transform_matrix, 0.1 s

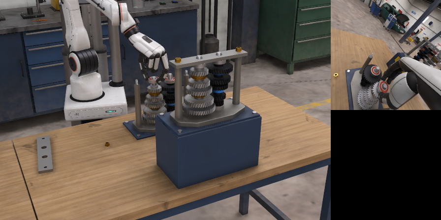R 388 294 1028, 0 0 -100, 55 83 0, 36, tips 21 37 176, 34 94 178, 8 94 178, -14 61 79, -31 59 72. Base. Camera 2081 89 1676, -90 13 -43, 16 99 -2
matrix: -0.834 0.552 0.001 0.388 0.552 0.834 -0.001 0.294 -0.002 -0.001 -1.000 1.028; gripper: 0.036; thumb: 0.021 0.037 0.176; index: 0.034 0.094 0.178; middle: 0.008 0.094 0.178; ring: -0.014 0.061 0.079; little: -0.031 0.059 0.072
base: 0.000 0.000 0.000

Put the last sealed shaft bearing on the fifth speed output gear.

matrix: -0.834 0.552 0.002 0.388 0.552 0.834 -0.001 0.294 -0.002 0.001 -1.000 1.024; gripper: 0.021; thumb: 0.024 0.063 0.169; index: 0.031 0.080 0.174; middle: 0.008 0.082 0.173; ring: -0.014 0.062 0.079
